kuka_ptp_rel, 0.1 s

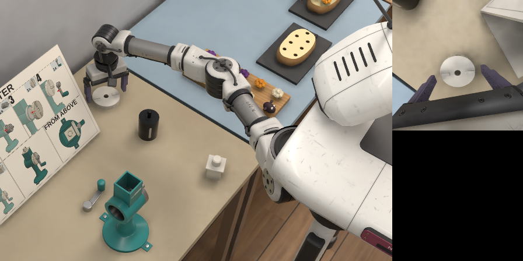R joints 39 85 -97 50 -89 82 -141, 896 -161 33, 0 0 -100, 46 89 0, 106. Torso joints 664. Base. Camera 54 907 1532, 28 -57 -77, -83 -55 11

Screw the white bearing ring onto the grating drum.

PTP_REL {A1 -0.14, A2 -0.33, A3 -0.13, A4 -0.39, A5 -0.11, A6 -0.31, A7 -0.21}
GRIP(101.6)
